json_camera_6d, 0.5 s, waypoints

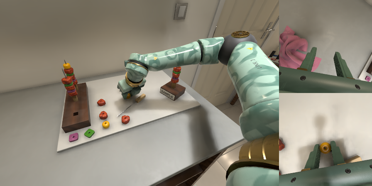R -57 10 584, -25 49 83, 80 -37 47, 26. L -548 58 170, -29 50 82, 74 -42 52, 44. Base. Head -37 39. Camera 402, 0 -78 -62
{"right": {"position": [-0.057, 0.010, 0.584], "rotation": [-0.538, -0.787, 0.303, 0.804, -0.370, 0.465], "gripper": 0.026}, "left": {"position": [-0.548, 0.058, 0.170], "rotation": [-0.607, -0.754, 0.252, 0.742, -0.424, 0.519], "gripper": 0.044}, "base": [0.000, 0.000, 0.000], "head": [-0.651, 0.673]}

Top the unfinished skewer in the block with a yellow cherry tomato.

{"right": {"position": [-0.062, 0.002, 0.575], "rotation": [-0.537, -0.787, 0.303, 0.805, -0.370, 0.465], "gripper": 0.022}, "left": {"position": [-0.548, 0.058, 0.170], "rotation": [-0.607, -0.754, 0.252, 0.742, -0.424, 0.519], "gripper": 0.044}, "base": [0.000, 0.000, 0.000], "head": [-0.650, 0.673]}
